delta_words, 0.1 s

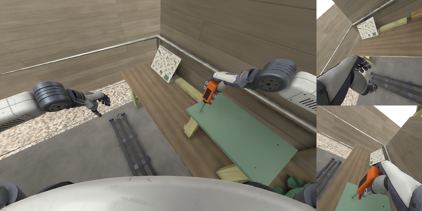R 245 358 366, -19 98 11, -37 -17 91, 38, tips 9 12 127, 20 64 127, -1 65 132, -10 41 57, -22 41 52. L -273 429 315, 0 100 0, -27 0 -96, 54, tips 15 -13 125, 21 -81 126, 4 -82 125, -13 -81 122, -27 -84 109. Base. Head 0 52. Camera 846, 0 79 62, 100 0 0

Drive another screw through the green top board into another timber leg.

R right 2 down 14 away 2 cw 1 close 15t504525499i500484496m503485495r499500500l500500500 L right 1 down 1 away 3 tipaway 0 close 1t501500500i501501500r500500500l500500500 B500500500 E499500
